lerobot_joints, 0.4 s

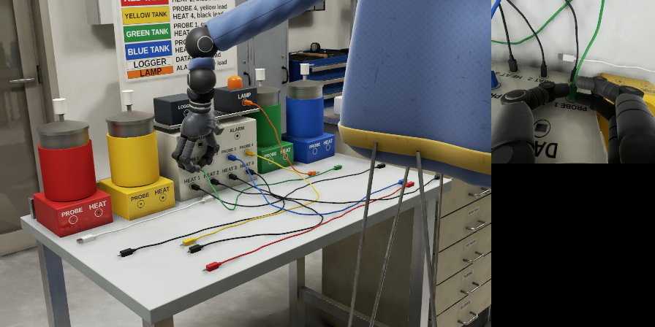R joints 87 34 -111 90 -62 -12 58, 851 -214 100, 17 -2 -98, 6 100 -1, 6, tips 0 -16 159, 15 12 160, -15 13 161. Torso joints 866. Base. Camera -270 896 575, 62 -73 -28, -77 -64 -3
{"j1.pos": 86.6, "j2.pos": 33.9, "j3.pos": -111.5, "j4.pos": 89.6, "j5.pos": -62.0, "j6.pos": -12.0, "j7.pos": 58.3, "grip.pos": 4, "thumb_x.pos": 0.0, "thumb_y.pos": -15.9, "thumb_z.pos": 159.4, "index_x.pos": 15.2, "index_y.pos": 12.3, "index_z.pos": 160.1, "middle_x.pos": -15.2, "middle_y.pos": 13.3, "middle_z.pos": 161.1, "t1.pos": 865.8, "forward.pos": 0.0, "left.pos": 0.0, "turn_left.pos": 0.0}

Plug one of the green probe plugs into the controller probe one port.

{"j1.pos": 86.6, "j2.pos": 33.9, "j3.pos": -111.5, "j4.pos": 89.7, "j5.pos": -62.0, "j6.pos": -12.1, "j7.pos": 58.4, "grip.pos": 15, "thumb_x.pos": 0.0, "thumb_y.pos": -23.5, "thumb_z.pos": 159.0, "index_x.pos": 15.2, "index_y.pos": 20.9, "index_z.pos": 160.1, "middle_x.pos": -15.2, "middle_y.pos": 22.1, "middle_z.pos": 160.2, "t1.pos": 865.8, "forward.pos": 0.0, "left.pos": 0.0, "turn_left.pos": 0.0}
